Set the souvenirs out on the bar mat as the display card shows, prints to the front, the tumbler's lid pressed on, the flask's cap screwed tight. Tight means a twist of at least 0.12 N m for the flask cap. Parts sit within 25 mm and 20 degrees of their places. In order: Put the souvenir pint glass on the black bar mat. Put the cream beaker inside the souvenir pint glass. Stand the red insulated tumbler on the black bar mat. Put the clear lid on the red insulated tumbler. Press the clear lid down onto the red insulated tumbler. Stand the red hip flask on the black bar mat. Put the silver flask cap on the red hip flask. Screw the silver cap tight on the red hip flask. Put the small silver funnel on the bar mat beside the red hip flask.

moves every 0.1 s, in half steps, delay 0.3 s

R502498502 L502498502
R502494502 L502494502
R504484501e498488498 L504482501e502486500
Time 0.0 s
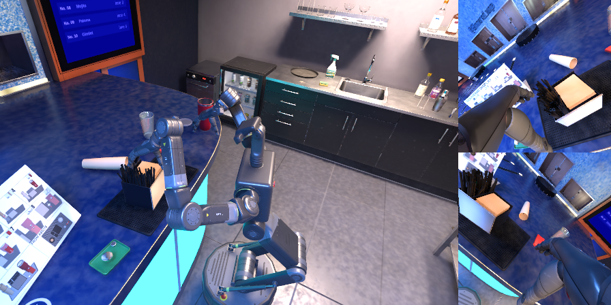C536 R482675529500600500402500521096t515488623i521606624m504606625r487607622l472604602e513660596 L432668450500600500598500480096t515512623i521394624m504394625r487393622l472396602e474678398

R506468501e500474498 L506466501e506470501
R506452501500500502500e503460497 L507450503500500502500e507456503
R504444501e505454495 L504442501e504450507
R502440502e505452495 L502438502e502448510
R500446502e503454497 L500446502e504450507
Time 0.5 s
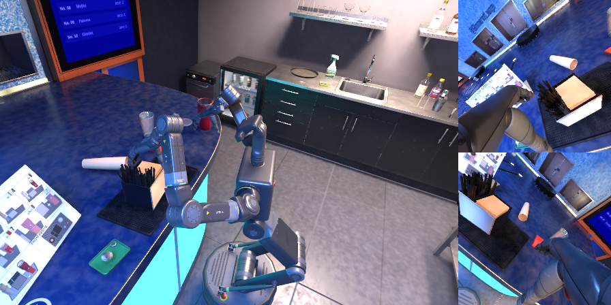C536 R483671529500600500402500521096t515488623i521606624m504606625r487607622l472604602e513658595 L432664450500600500598500480096t515512623i521394624m504394625r487393622l472396602e474676398

R498452502e504456499 L498452502e503454503
R498454502e502456500 L498454502e502454502
R500450502e504454499 L500450502e503452503
R500452502e502456500 L500452502e503454503
R500454502e502456500 L500454502e501456504
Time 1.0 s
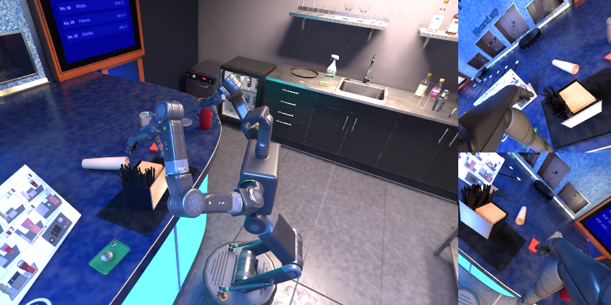C536 R483659529500600500402500521096t515488623i521606624m504606625r487607622l472604602e514647594 L433651450500600501598501480096t515512623i521394624m504394625r487393622l472396602e475664399

R500456502e500458500 L500456502e500456502
R500456502e500456500 L500456502e500456502
R500456502e500456500 L500456502e500456502
R500458502500500498500e500458502 L500458502e500456500
R500466502e499460504 L500464502e499460496
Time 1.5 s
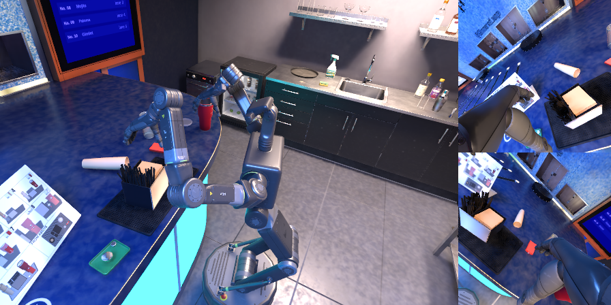C536 R483648529500600500402500521096t515488623i521606624m504606625r487607622l472604602e515637594 L432640450500600501598500480096t515512623i521394624m504394625r487393622l472396602e476653400

R500480502e499474504 L500480502500500498500e499474496
hold
hold
hold
hold
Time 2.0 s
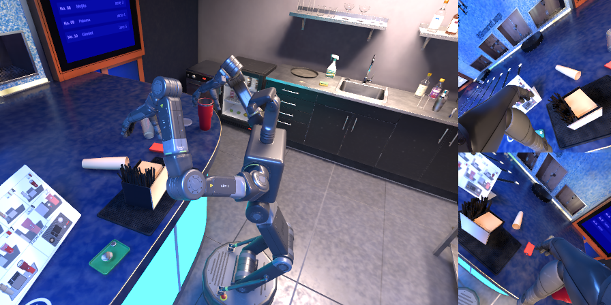C536 R482640529501600500402501521096t515488623i521606624m504606625r487607622l472604602e515627594 L432633450500600500598500480096t515512623i521394624m504394625r487393622l472396602e476644399

hold
B500500502
B503503513
L502496502 B507507530
B510511546
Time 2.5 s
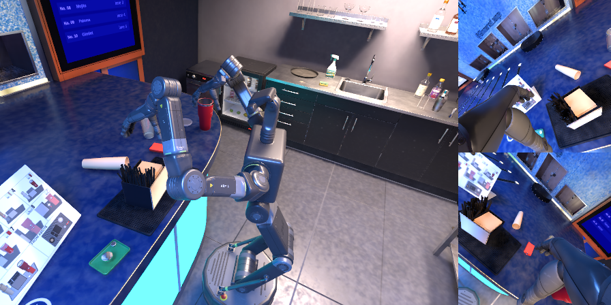C536 R482640529501600500402501521096t515488623i521606624m504606625r487607622l472604602e515627594 L432633450501600500598500480096t515512623i521394624m504394625r487393622l472396602e476644399

R494498493500500500500 B511512553
B510511548
B507507534
B503503515
hold
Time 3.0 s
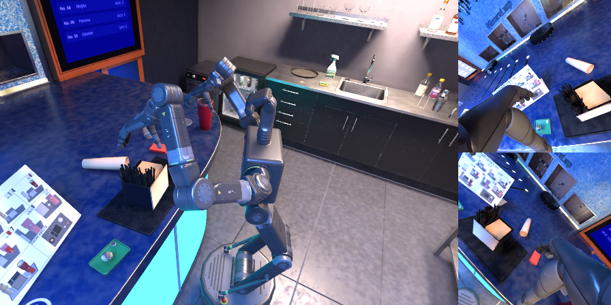C536 R473640517500600500400500507096t515488623i521606624m504606625r487607622l472604602e500627587 L434633432500600500600500493096t515512623i521394624m504394625r487393622l472396602e483644389

hold
hold
hold
hold
hold
